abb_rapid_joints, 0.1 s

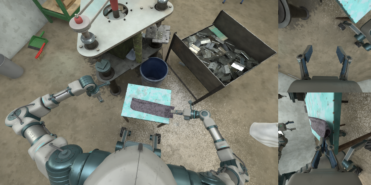R joints 22 49 -31 88 116 -62 -6, 433 -217 530, 7 88 -46, -4 -46 -89, 2. L joints 59 69 -57 121 71 -88 -4, 424 331 649, 0 0 -100, -78 -62 0, 74. Torso joints 157. Base. Head 10 69. Camera 209 10 1424, 35 6 -93, 17 -98 0
T_ROB_R: MoveAbsJ [22.1,49.3,-30.7,87.9,115.8,-61.7,-6.3], vmax, fine, tool0;
T_ROB_R: g_MoveTo 2.1;
T_ROB_L: MoveAbsJ [59.1,69.5,-57.0,121.5,71.4,-88.3,-3.8], vmax, fine, tool0;
T_ROB_L: g_MoveTo 73.6;
Set_torso [157.5];
Set_base [0.0,0.0,0.0];
Set_head [10.0,68.8];

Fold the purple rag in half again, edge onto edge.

T_ROB_R: MoveAbsJ [22.0,49.4,-30.7,88.2,115.6,-61.4,-6.2], vmax, fine, tool0;
T_ROB_R: g_MoveTo 0.0;
Set_base [0.0,0.1,0.0];
